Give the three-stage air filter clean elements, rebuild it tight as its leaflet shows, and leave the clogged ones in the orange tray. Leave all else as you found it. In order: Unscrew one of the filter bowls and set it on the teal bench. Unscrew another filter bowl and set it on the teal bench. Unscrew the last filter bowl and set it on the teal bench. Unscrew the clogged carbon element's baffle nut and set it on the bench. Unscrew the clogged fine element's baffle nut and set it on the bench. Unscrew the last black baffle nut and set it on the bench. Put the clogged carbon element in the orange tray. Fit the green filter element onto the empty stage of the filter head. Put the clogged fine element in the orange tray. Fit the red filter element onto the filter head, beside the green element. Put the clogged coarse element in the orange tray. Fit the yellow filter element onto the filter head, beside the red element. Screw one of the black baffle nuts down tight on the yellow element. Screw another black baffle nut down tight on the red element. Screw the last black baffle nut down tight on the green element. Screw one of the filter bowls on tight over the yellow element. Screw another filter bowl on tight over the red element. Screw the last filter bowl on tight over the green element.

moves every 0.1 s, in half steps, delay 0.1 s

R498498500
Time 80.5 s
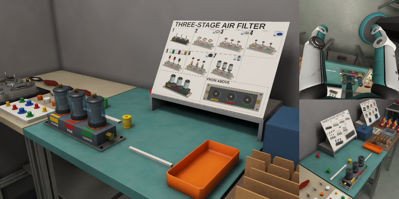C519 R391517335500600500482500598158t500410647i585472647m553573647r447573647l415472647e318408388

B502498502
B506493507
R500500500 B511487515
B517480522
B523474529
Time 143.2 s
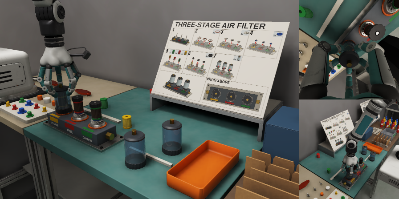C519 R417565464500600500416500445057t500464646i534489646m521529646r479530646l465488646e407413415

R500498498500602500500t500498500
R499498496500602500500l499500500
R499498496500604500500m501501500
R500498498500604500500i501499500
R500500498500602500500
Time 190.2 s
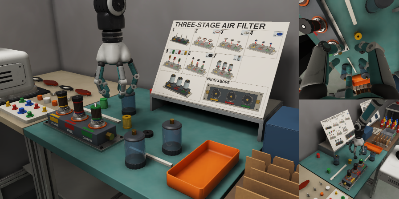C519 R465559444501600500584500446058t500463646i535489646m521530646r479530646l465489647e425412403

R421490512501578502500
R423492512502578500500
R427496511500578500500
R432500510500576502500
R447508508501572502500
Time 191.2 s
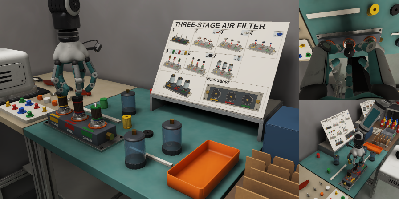C519 R434559449501600500484500401058t500463646i535489646m521530646r479530646l465489647e412408403

hold
hold
R501510496l501500500
R501524496t500504500i496501500m498497500r502497500l504501500
R500528498t500507500i493502500m496494500r504494500l507502500
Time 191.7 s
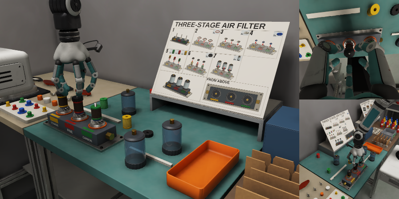C519 R434560450500600500484500401058t500463646i535489646m521530646r479530646l465489647e412409404

R500524498t500510500i490503500m494492500r506492500l510503500
R501514496t500511500i489504500m494491500r506491500l511503500
R501504496t500511500i489504500m493490500r507490500l510503500
Rt500503499i495502498m497496498r503496498l505502498
Rt500506496i490503495m494492495r506492495l511504494
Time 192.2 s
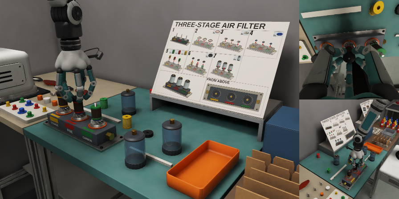C519 R434565450500600500484500401033t500476647i523493647m514520647r486520647l477492647e415411409

Rt500508495i488504493m493490493r507490493l513504492
Rt500509496r506491495l513504494
hold
Ri488504494r506491495l513504494
Rr506490495l513504493
R501496496t500509496m493490494
Ri487504493m492490494r507490494l514504493
Rt500510495i486504492m492489493r507489493l515504492
Rt500511494i484505491m491488492r508488492l517505491
hold
R501496496500488500500i485505492r508488493
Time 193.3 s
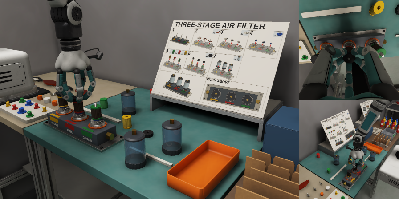C519 R434566450500600500484500401029t500477646i521493646m513518645r487518645l479493646e415411409

R501496496500468500500
R501494496500442500500
R501494496500416500500
R501496496500400500500
R501496496500396500500
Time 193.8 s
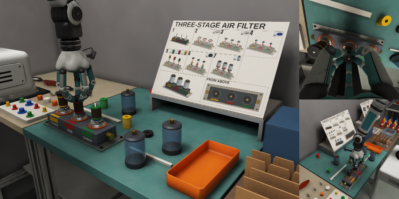C519 R434566450500600500525500403029t500477646i522494646m513519645r486518645l479492646e415411409

R501494496500396500500
R501494496500396500500i484503492m493487493r510489493
R501496496502396500500
R501494496502396500500
R501494496500396500500
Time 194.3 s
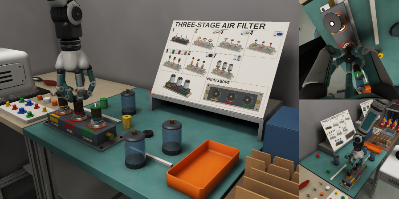C519 R434566450500600500594500467029t500477646i522493646m513518645r487518645l479492646e415411409

R500496498500396500500
R500496498500396500500
R501494496500396500500
R501494496500396500500
R501496496500396500500
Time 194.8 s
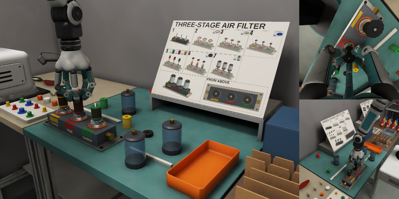C519 R434566450500600500579500561029t500477646i522493646m514518645r487518645l479493646e415411409

R499496496500396500500m491488493r507488493
R499494496500398500500
R501494496500398500500
R501496496500396500500
R501496496500396500500
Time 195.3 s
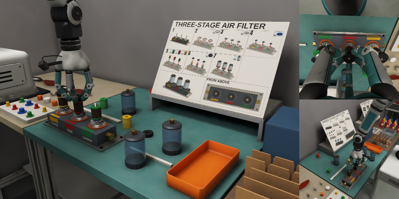C519 R434565450500600500494500600029t500478645i522493646m514519646r487518645l479493646e415411409

R501494496500396500500
R501494496500398500500
R501496496500398500500
R501494496500396500500
R501494496500396500500
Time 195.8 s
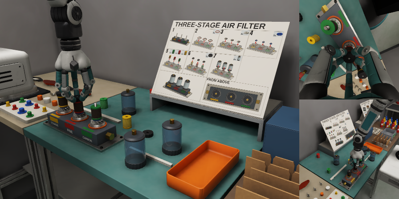C519 R434565450500600500413500550029t500478645i521493646m513519646r487518645l479493646e415411409

R501496496500398500500
R501494496500398500500
R501494496500396500500
R501496496500396500500
R501494496500420500500
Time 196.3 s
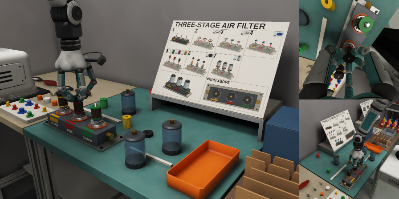C519 R434565450500600500410500456029t500478645i521493646m513519646r486518645l479493646e415411409

R501494496502462500500m493487493r509489493
hold
hold
hold
R500498498500500500500
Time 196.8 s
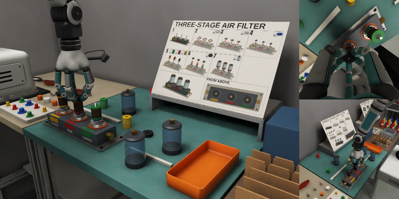C519 R434565450500600500432500426029t500477645i521493646m513518646r486518645l479493646e415411409

hold
Rt500511495i484502491l517506490
hold
Rt500507497i490502495m496492496r506493496l511503495
R501496496500504500500t500501499i498501499m499499499r501499499l502500499
R501494496500506500500t500499500i501500500m500501500r499500500l499500500
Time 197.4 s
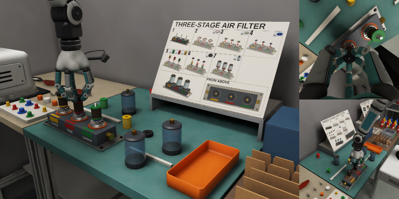C519 R434565450500600500432500427030t500477646i522493646m514518646r487519646l478493646e415411409

R501496496500506500500r499500500
R501496496500506500500t500500499i501500500m500501500r499500500l500499500
R501496496500506500500t500499500r499500500l500499500
R499498498500522500500t500498500i502500500m501502500r499502500l498499500
R499498498500560500500t500498500r499502499l498499499
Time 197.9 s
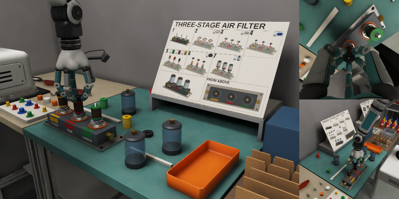C519 R435565449500600500427500432034t500475646i523492646m514520646r485520646l476492647e415411409

R501498496500590500500
R501498496500600500500r500500499l500499500
R500498498500602500500t500499500i502499500m501501500r499501501l498499500
R500498498500602500500
R500500498500602500500t500498500m502501500r499501501l498500500
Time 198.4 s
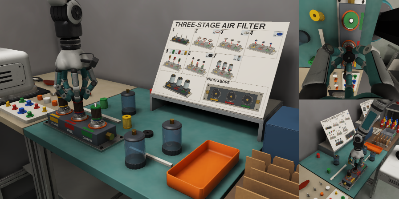C519 R434565449500600500401500511038t500473646i526492646m515522646r484522646l474491646e415411408

R501500496500602500500t500499501i501500501
R501498496500602500500t500499501
R500498498500602500500i501500500r500501500
R500498498500600500500
R500498498500600500500m500501501
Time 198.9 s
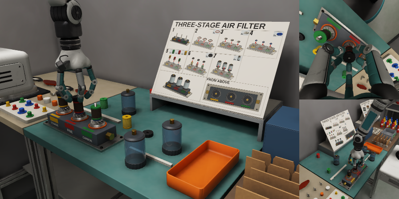C519 R434565450500600500453500588041t500471647i527491647m517523646r483523646l473491646e415411409

R501498496500602500500
R501498496500602500500
R501498496500602500500
R500498498502602500500
R500498498502602500500
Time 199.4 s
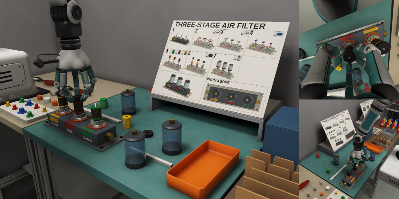C519 R435565449500600500546500589042t500471647i528491646m517524647r483524646l473491646e415411409

R499500496500602500500
R500500498500602500500
R500498498500602500500
R501498496500602500500
R501498496502602500500
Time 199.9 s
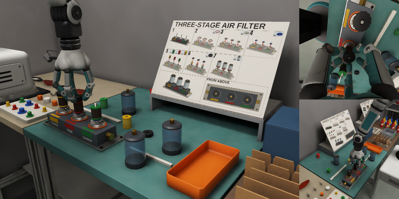C519 R434565449500600500599500512042t500471647i528491646m517524647r483524646l473491646e415411409

R500498498502602500500
R500498498500600500500
R501498496500590500500
R501498496500554500500
R499498498500518500500
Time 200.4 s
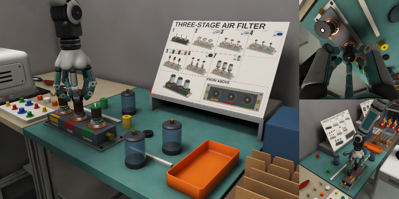C519 R435565449500600500572500431042t500471647i528491646m517524647r483524646l473491646e415411408

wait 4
R501500496
hold
R500500498
hold
hold
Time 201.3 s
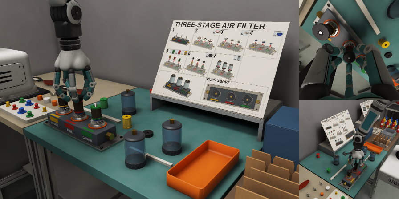C519 R434565450500600500570500428042t500471647i528491646m517524647r483524646l473491646e415411409

Rm499499500
R501498496500498500500t500504500i497501501m497496500r501497501l503501501
R501498496500494500500t500505500i494502501m496495500r503495501l506502501
R501500496500490500500t500505500i495501500m496495499r503496500l504502500
R500500498500488500500t500505500i494502500m496495500r504495500l506502500
R500498498500478500500t500503499i495501498m498496498r503497498l504501498
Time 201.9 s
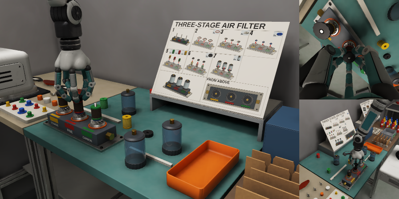C519 R434565450500600500574500432033t500475647i524492647m514520647r485520647l476492647e415411409

R501498496502462500500t500506496i490503495m495491495r506492495l510503495
R501500496502434500500t500509495i486504492m492487492r509488492l514505492
R501498496500410500500m492488493r508489493
R500498498500400500500t500509496m492488493
R500498498500396500500t500511494i484505491m490486491r509487492l515505492
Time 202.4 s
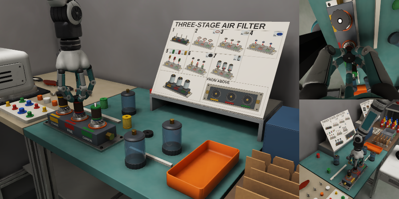C519 R434565450500600500599500484030t500476646i522493647m513519647r487518646l478493646e415411409

R501496496500396500500t500512494i482506491m489485490r510486491l517505491
R501496496500396500500
R501496496500396500500
R501496496500398500500
R501496496500398500500
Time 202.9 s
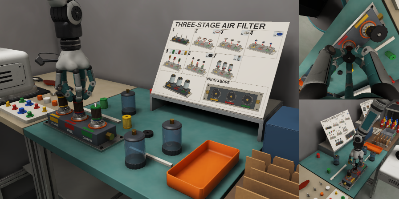C519 R434565450500600500568500574030t500477646i522493647m513519646r487518646l478493646e415411409

R501496496500396500500
R501496496500396500500
R501496496500396500500
R501496496500396500500
R501496496500396500500
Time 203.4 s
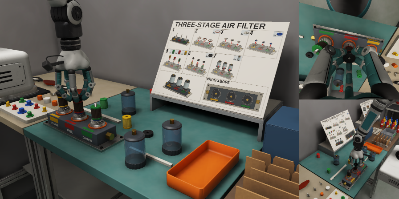C519 R434565450500600500476500597030t500477646i522493647m513519646r487518646l478493646e415411409

R501496496500396500500
R501496496500396498500
R501496496500398498500
R501496496500398500500
R501496496500396500500i483505490m490484490
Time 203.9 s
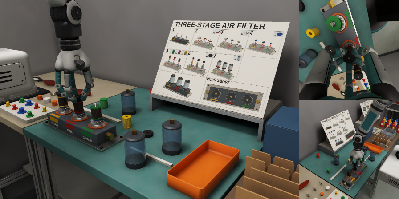C519 R434565450500600500406500534030t500477646i522493647m513519646r486518646l478493646e415411409

R501496496500396500500
R501496496500396500500
R501496496500396500500
R501496496500402500500
R501496496500436500500
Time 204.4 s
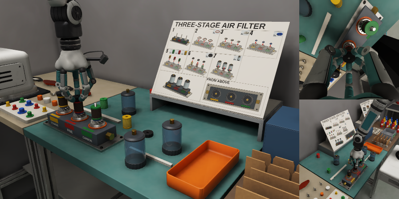C519 R434565450500600500419500441030t500477646i522493646m513519646r486518646l478493646e415411409

R501496496500476500500
hold
hold
R501496496500504500500t500507497i490503495m495491495r506492495l510503495
R501496496500506500500t500501500i499500500m499499500r501499500l501500500
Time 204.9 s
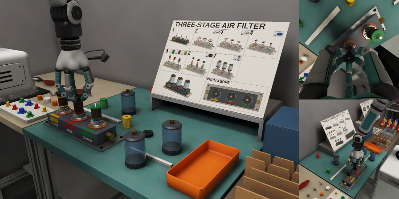C519 R434565450500600500432500427030t500477646i522493646m513518646r486518646l478493646e415411409

R500496498500506500500t500499500i501500500m500501500r499500500l499500500
R500498498500506500500m500501500r499500500
R500498498502508500500t500499499i501500499r499500499
R500498498502514500500m500501499r500501499l500499499
R501498496500548500500t500497500i503499500m502503500r498503500l497498500
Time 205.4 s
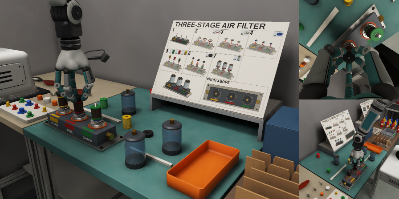C519 R434565450500600500427500431034t500475646i524492646m514520647r485520646l476493647e415411409

R501498496500584500500m502503499
R500498498500598500500i503499500l497499500
R500498498500600500500m501501500
R500498498500602500500t500499500l499500500
R501498496500602500500r500501500
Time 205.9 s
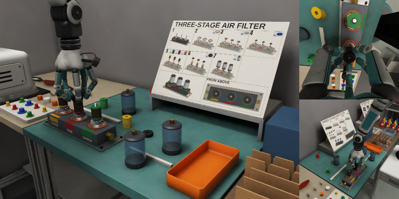C519 R434565450500600500400500505040t500472646i527491646m516523646r483523647l473491646e415411409

R501498496500602500500m501500500
R500500498500602500500
R500500498500602500500
R500498498500602500500
R501498496500602500500
